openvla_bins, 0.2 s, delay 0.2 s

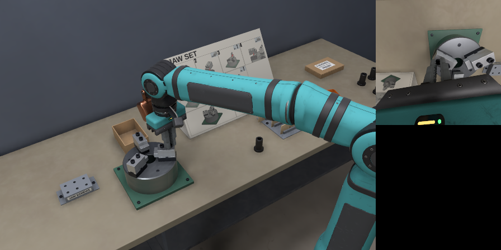R -54 54 1089, 7 78 62, -76 45 -48, 11. Camera 858, -7 -78 -62

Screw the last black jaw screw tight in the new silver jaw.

128 128 128 134 193 180 0
